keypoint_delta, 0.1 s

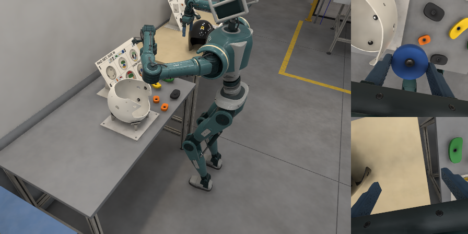R 125 834 1833, 0 100 0, -45 0 -90, 110. L -122 818 1335, -4 100 2, 46 0 89, 63. Base. Camera 1151, 3 68 74, 100 -4 0

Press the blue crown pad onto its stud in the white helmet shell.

R500500500 L466500456494500491504500509
